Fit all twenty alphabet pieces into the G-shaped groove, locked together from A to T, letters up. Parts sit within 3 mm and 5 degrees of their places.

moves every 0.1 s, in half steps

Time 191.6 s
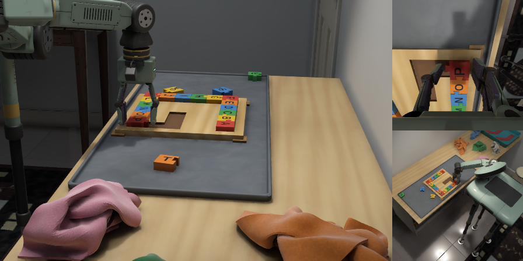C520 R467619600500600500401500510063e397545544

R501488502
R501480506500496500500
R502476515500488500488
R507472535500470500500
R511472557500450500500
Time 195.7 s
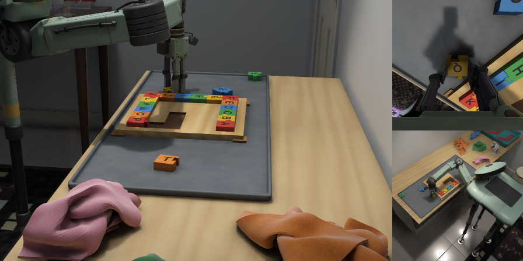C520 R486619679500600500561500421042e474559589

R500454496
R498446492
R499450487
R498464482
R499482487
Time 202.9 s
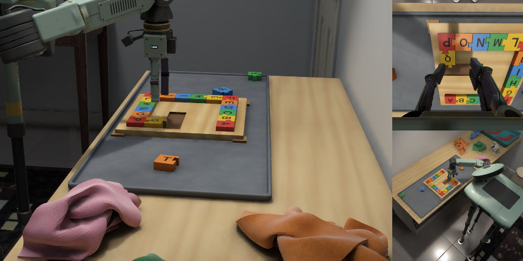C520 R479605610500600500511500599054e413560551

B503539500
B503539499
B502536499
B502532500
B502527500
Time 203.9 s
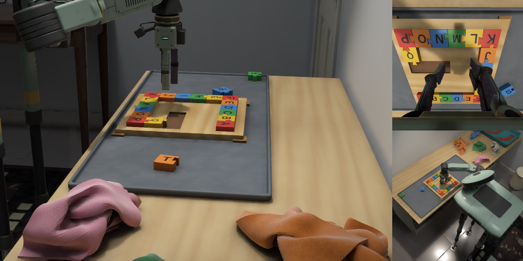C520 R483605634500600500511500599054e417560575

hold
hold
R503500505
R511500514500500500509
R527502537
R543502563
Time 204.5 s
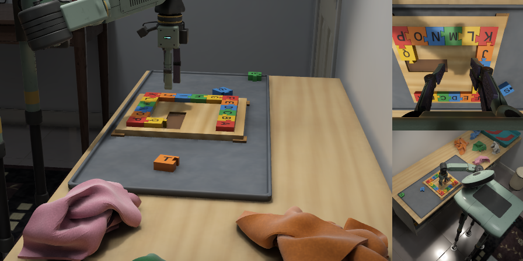C520 R486605638500600500511500599058e422559576

R558500587
R566496600
R573496608
R578500612
R580502613
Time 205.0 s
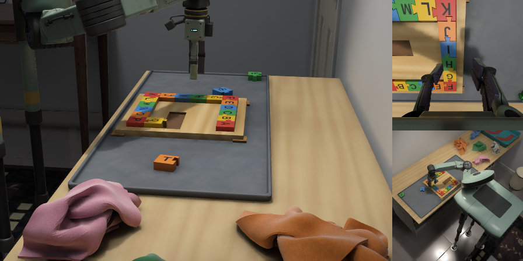C520 R504604663500600500511500599063e452553591

R578500612
R578498612
R579498611502500499500
R579500611
R578504612
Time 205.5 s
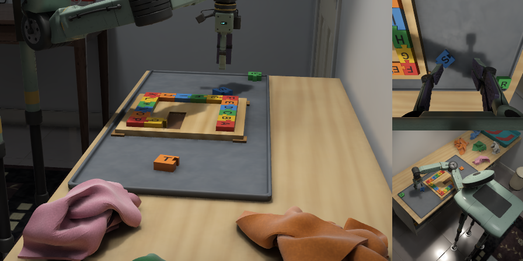C520 R525604693499600500511500599062e476552618

R575512611
R576518613
R574528610
R568536599
R558540579
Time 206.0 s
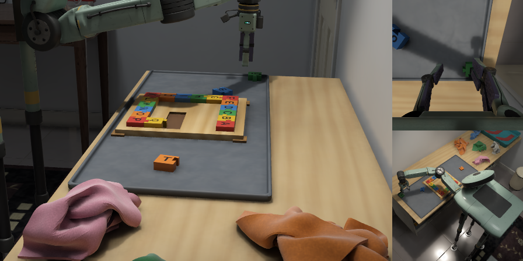C520 R544610721499600500511500599063e488557651

R542538554
R524528528
R509520511
hold
R501504497
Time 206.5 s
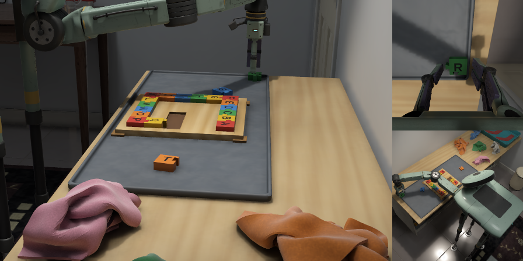C520 R549616729499600500511500599063e490561661

R502500499
hold
hold
R501506497
R501510495
R501516495
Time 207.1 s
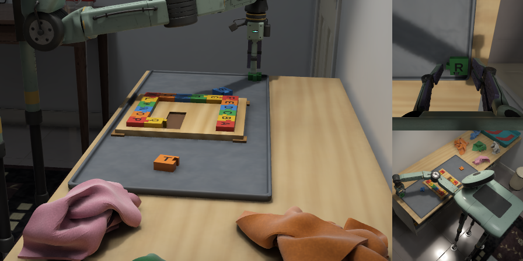C520 R549617728500600500511500599063e490562660

R501520497
R500518500
R500512500500500500479
R498508501
hold
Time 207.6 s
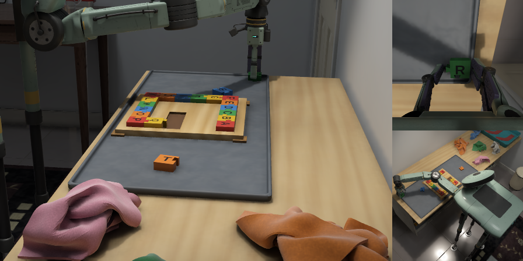C520 R550621728500600500511500599059e490563660

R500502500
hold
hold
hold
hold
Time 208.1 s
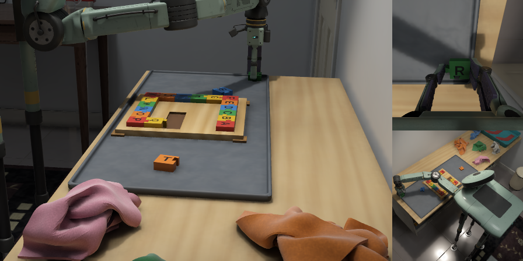C520 R550621728500600500511500599051e490564660

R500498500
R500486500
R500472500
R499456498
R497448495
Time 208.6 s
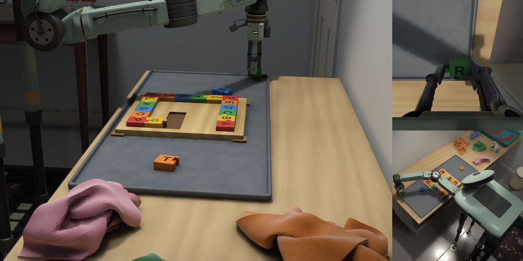C520 R549616728500600500511500599051e490561660

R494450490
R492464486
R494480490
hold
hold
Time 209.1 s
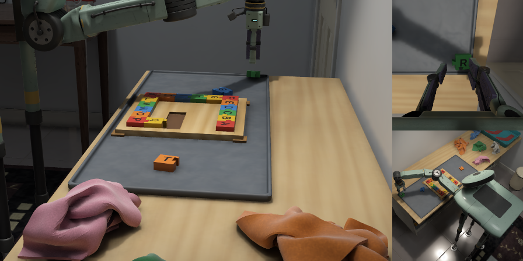C520 R548608725500600500511500599044e489557658

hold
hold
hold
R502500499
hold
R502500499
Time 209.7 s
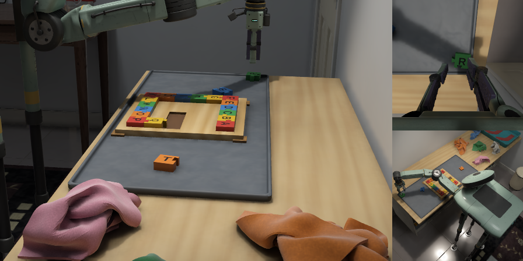C520 R548608725500600500511500599042e489557658

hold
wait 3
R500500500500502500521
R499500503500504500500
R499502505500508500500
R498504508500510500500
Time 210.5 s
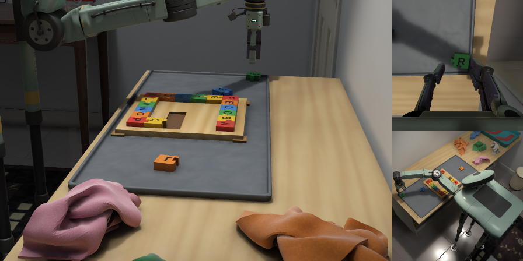C520 R548608726500600500515500599061e489557658

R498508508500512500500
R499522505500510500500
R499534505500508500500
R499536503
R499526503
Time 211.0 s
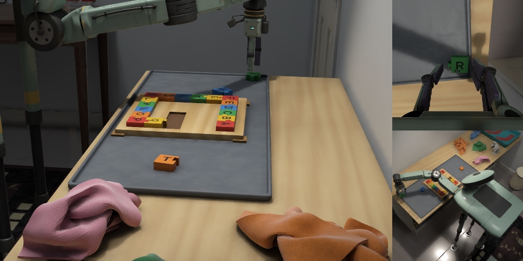C520 R548615727500600500522500598063e490560659

R500514500
R500506500
hold
hold
R502508499
R503516501
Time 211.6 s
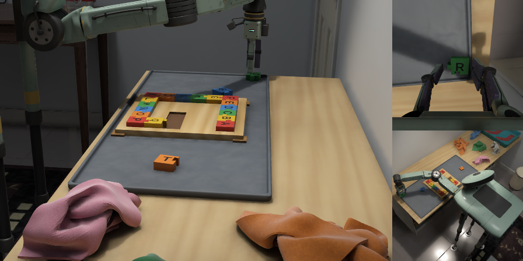C520 R548616727500600500522500598062e490561658

R503520501
R501518502
R500514500
R500510500500500500479
R502506499
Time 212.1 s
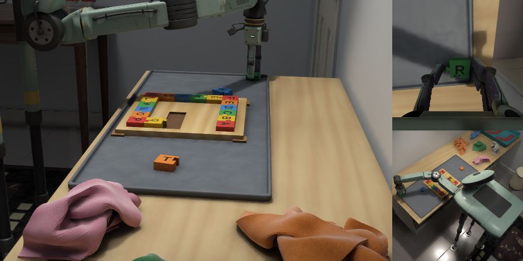C520 R548621727500600500522500598062e490563658

R500504500
hold
hold
hold
hold
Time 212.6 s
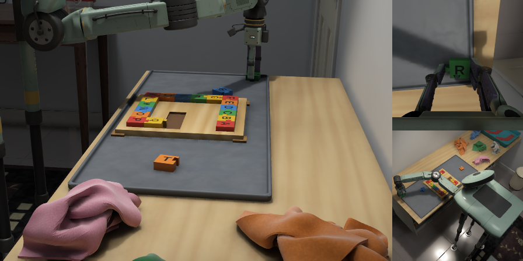C520 R548621727500600500522500598052e490563658

hold
R500500500
R499488498
R499472498
R500454496
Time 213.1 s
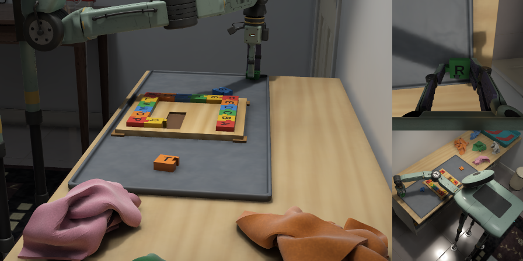C520 R548619727500600500522500598051e490562658

R499446494
R495450489
R493462485
R495478489
hold
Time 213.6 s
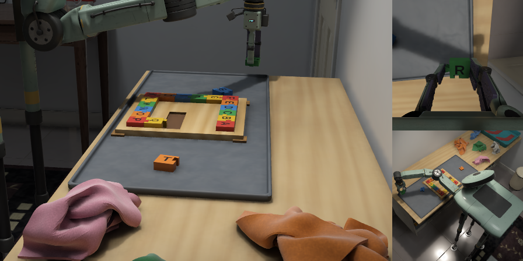C520 R547608725500600500522500598051e489557656

hold
hold
R497500495500506500500
R492502484500512500500
R482502459500528500500
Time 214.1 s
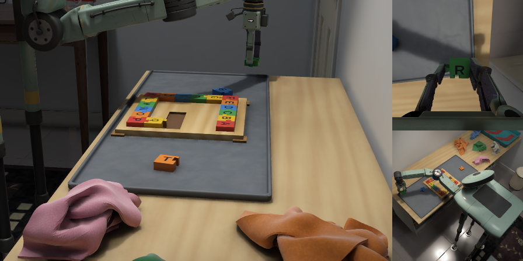C520 R546608723500600500526500597051e489556654

R472500435500544500500
R461498409500562500500
R451498394501574502500
R446500388501580502500
R444500385499582503500e441470388
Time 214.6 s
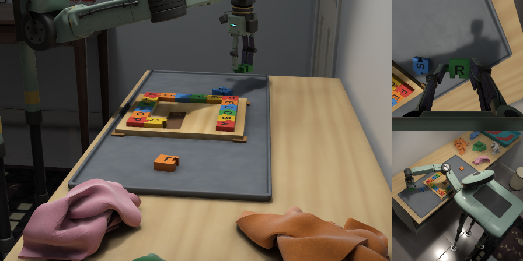C520 R536608700501600500573499568051e481552628

R443500380499584503500
R444500377499584503500
R446498381501584502500
R445498383501584502500e420502408
R446498381499584503500e415510411
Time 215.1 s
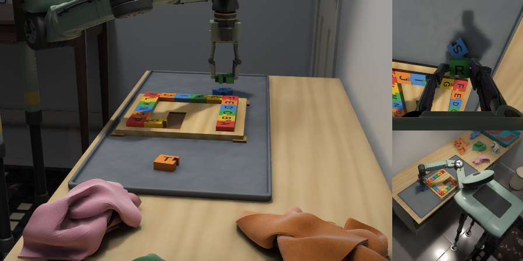C520 R521608669501600500600499499051e461547601

R450500383499582503500e412502425
R449500381499584503500e401486434
R446498385501582502500e401502438
R443498380500584500500e395514440
R444500382498582501500e394512450
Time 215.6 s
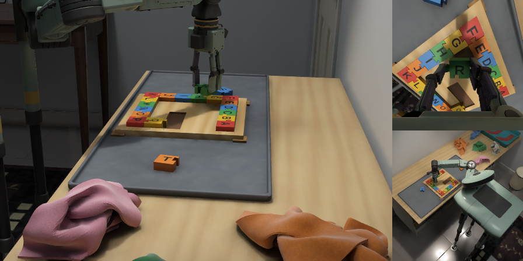C520 R507608639501600501573500432051e435548584

R445504379499582503500
R448506384501580502500
R450512388500580500500
R450516395498574501500
R460516419498556501500
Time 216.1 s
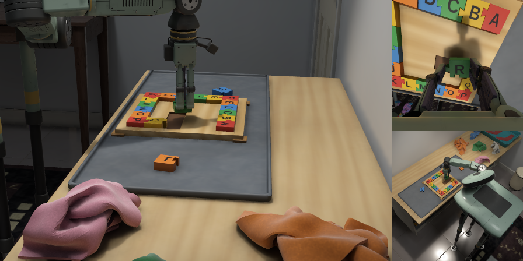C520 R493610609500600500509500400051e408547577

R470514443498540501500
R483512468498522501500
R494508487500510500500
R501504497500502500500
hold
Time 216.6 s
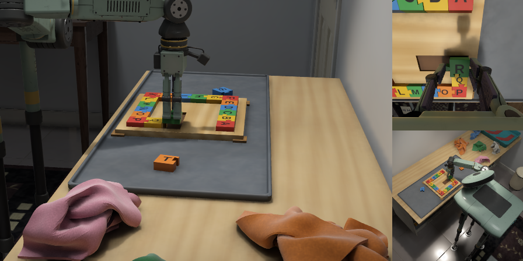C520 R489613601500600500489500401051e402548577

hold
R498496501498500497500
R497494499496498493500
hold
hold
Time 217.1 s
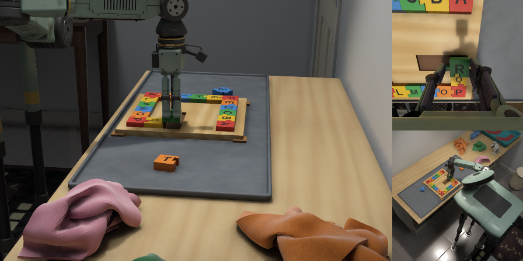C520 R489612601503600498491498400051e400547577

R499506498
R499510498
R499508498
R500504500
hold
hold
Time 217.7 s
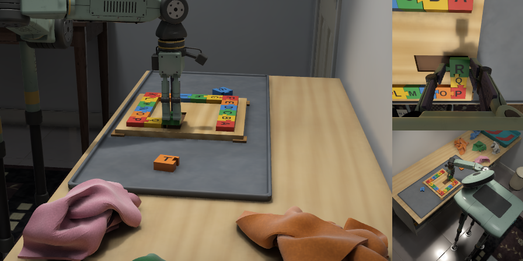C520 R489614601503600498490498400051e400548576

R500506500
R500512500
R500514500
R500512500
R500512500
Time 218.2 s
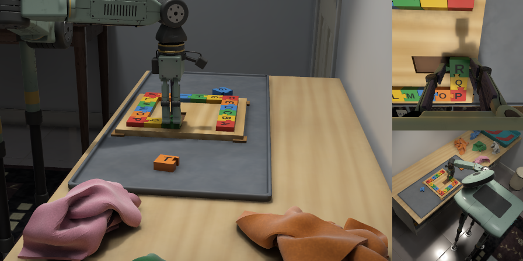C520 R488616601503600498490499400051e400549576

R500512500
hold
hold
hold
R500500500500500500514
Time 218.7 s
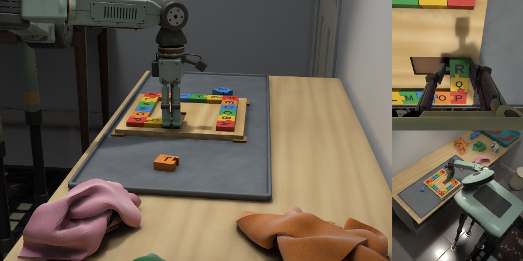C520 R489618601503600498490499400052e400550576

R500500500500500500511
hold
hold
R500498500
R500492500
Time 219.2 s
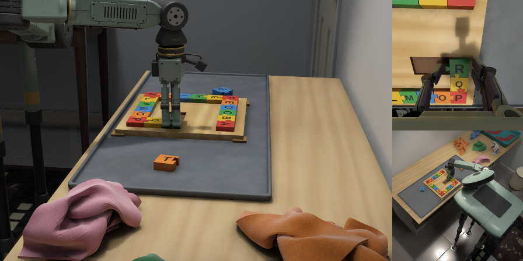C520 R488617601503600498490499400062e400550576

R501484502500502500500
R504478507500504500500
R512476528501508502491
R524474555501516502500
R537478583502524503500e569504502
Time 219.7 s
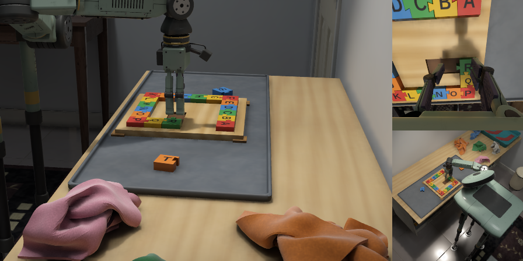C520 R492611609502600499482499402054e405546577

R545484604502532503500e591508507
R551492614502536503500e605502518
R551496619501538502500e609506525
R553500625502538499500e612506534
R553500622502538499500e608494546
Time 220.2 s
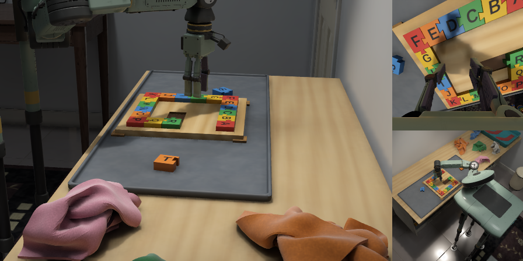C520 R506610640500600500451500413053e432547582

R554500619500538500500e610504553
R553504622500538500500e608516558
R552514620502536499500e603514568
R553516618502536499500
R545516601501530497500
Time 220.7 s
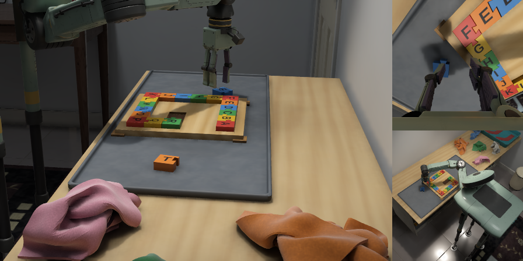C520 R520612670499600500425499434054e459548599

R532518579501524497500
R518518548501514497500
R508514521502506499500
R503508505
hold
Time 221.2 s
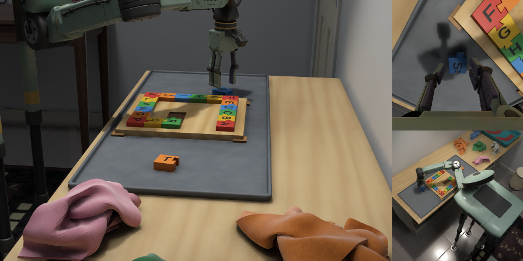C520 R523615679500600500420500441054e468549608

R500502500
hold
hold
R500508500
R498516501
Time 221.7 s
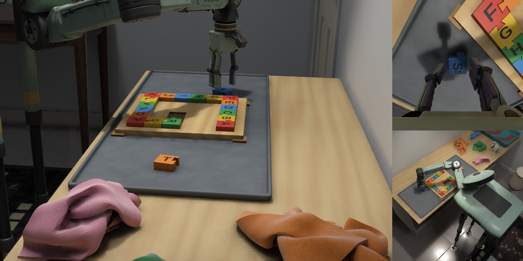C520 R523617679500600500420500440053e468549608

R498522501
R500520500
R500516500
R500512500500500500480
R500508500
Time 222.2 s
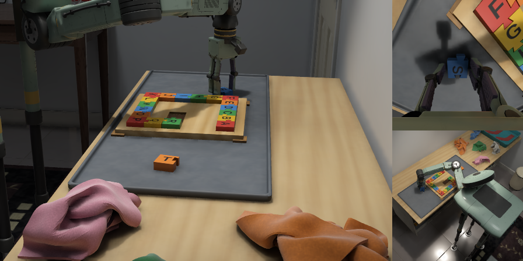C520 R523621679500600500420500440051e468551608

hold
R500502500
hold
hold
hold
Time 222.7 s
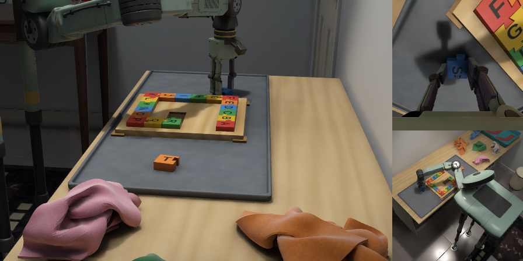C520 R523621679500600500420500440042e468552608

hold
R500500500
R499488498
R499474498
R498456497
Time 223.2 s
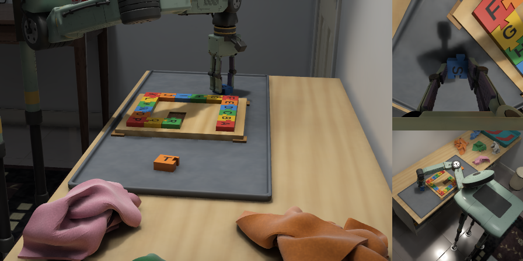C520 R523618679500600500420500440042e468550607

R496446493
R494450487
R495462484
R497480488
R498494497
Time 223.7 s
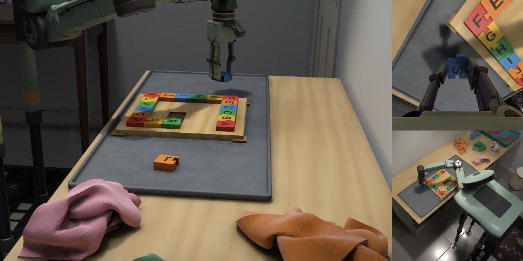C520 R522608676500600500420500440042e465545606

hold
hold
R500500496500496500500
R495500489500488500500
R487500471500468500500
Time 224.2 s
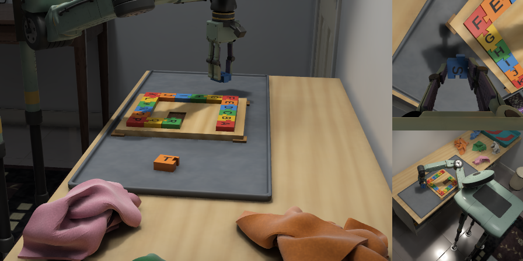C520 R521608675500600500424500435042e464546605

R478500452500450500500
R468500433500430500500
R461502421500416500500e445534437
R456500417500408500500
R455500415498408501500
